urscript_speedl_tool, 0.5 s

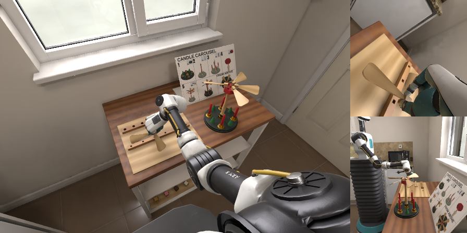R -106 700 503, -12 96 25, -90 0 -44, 1, tips 15 36 125, 16 58 126, 7 45 62, -10 42 56, -22 42 51. Base. Head -28 49. Camera 1560, 0 75 66, 100 0 0

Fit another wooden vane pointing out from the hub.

speedl(in_tool([-0.031, -0.049, -0.130, 0.08, -0.01, 0.14]), a=5)
rq_move(255)
set_thumb([0.000, 0.000, 0.000])
set_index([0.000, 0.000, 0.000])
set_middle([0.000, 0.000, 0.000])
set_ring([0.000, 0.000, 0.000])
set_little([0.000, 0.000, 0.000])
set_base([0.000, 0.000, 0.000])
set_head([0.00, 0.00])
